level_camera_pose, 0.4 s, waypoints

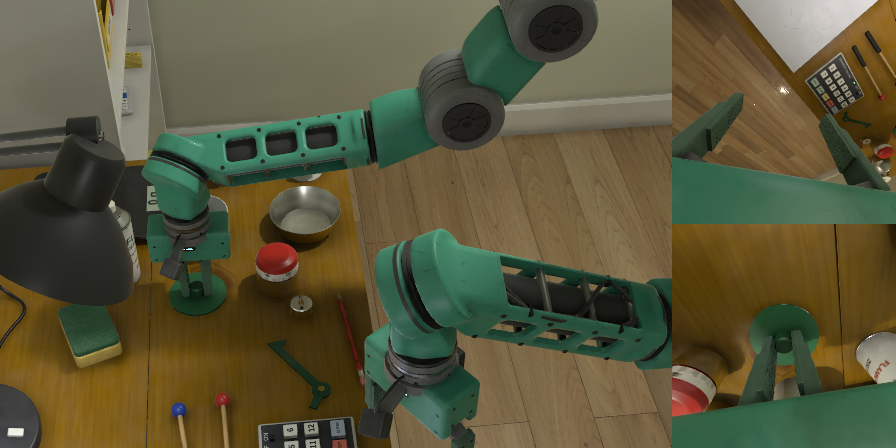R -216 1200 1125, 0 100 0, -100 0 -6, 20. L 71 952 675, 0 100 0, -65 0 76, 104. Base. Camera 1205, -1 69 73, 100 1 0
R446800531500600500400500494020 L518738419500600500435500576104 B500500500

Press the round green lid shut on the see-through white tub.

R446779534500600500400500493011
